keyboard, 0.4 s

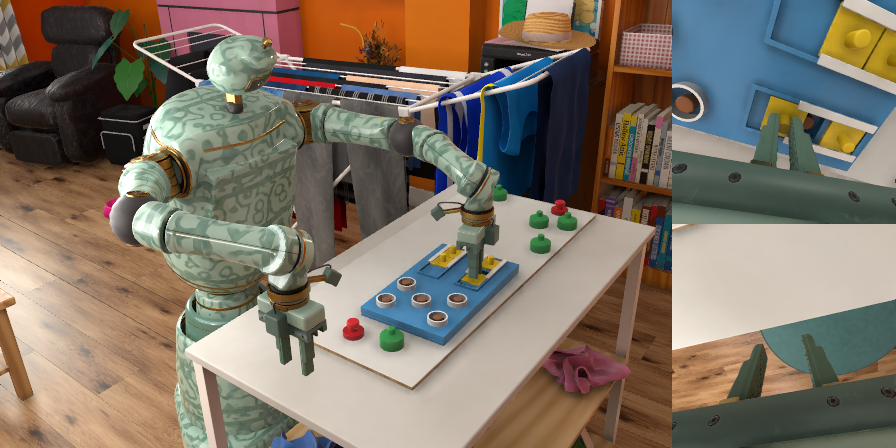R -107 681 902, 0 100 0, 76 0 -65, 41. L 261 731 1261, 0 100 1, 52 -1 85, 13. Base. Camera 786, -3 43 90, 100 6 0

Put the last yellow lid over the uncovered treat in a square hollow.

L> d1 w2 x13
